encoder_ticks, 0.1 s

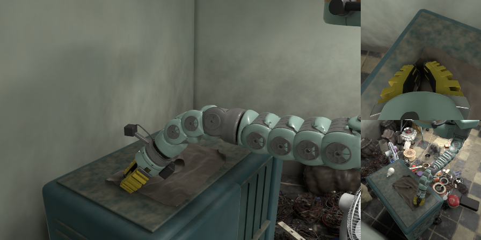R joints 42 26 9 4 23 -18 142, 654 -488 21, 56 -41 -72, -49 -86 10, 14. Torso joints 605. Camera 867 180 427, -44 -83 -34, -88 47 0
2528,2343,2146,2089,2313,1847,3666,14,605

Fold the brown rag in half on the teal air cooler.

2521,2340,2149,2093,2308,1845,3671,7,605
